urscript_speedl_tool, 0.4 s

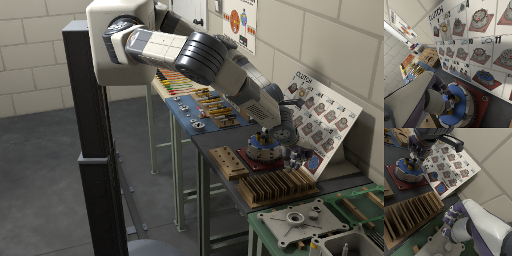R 292 725 1112, 0 100 0, 72 0 69, 10, tips 15 34 124, 23 59 125, 6 59 126, -10 40 66, -21 39 59. L 282 769 1415, 1 100 1, -18 1 -98, 1, tips 15 -35 124, 16 -58 125, 7 -43 72, -10 -40 64, -21 -39 58. Base. Camera 1746, -1 46 89, 100 2 0

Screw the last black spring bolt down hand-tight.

speedl(in_tool([0.000, 0.000, 0.000, 0.00, 0.00, 0.00]), a=5) # right
rq_move(228) # right
set_thumb([0.000, 0.000, 0.000]) # right
set_index([0.000, 0.000, 0.000]) # right
set_middle([0.000, 0.000, 0.000]) # right
set_ring([0.000, 0.000, 0.000]) # right
set_little([0.000, 0.000, 0.000]) # right
speedl(in_tool([0.000, 0.001, 0.000, -0.01, -0.02, 2.07]), a=5) # left
rq_move(255) # left
set_thumb([0.000, -0.007, -0.003]) # left
set_index([0.000, 0.005, -0.002]) # left
set_middle([0.000, 0.000, -0.007]) # left
set_ring([0.000, 0.000, -0.008]) # left
set_little([0.000, -0.002, -0.007]) # left
set_base([0.000, 0.000, 0.000])
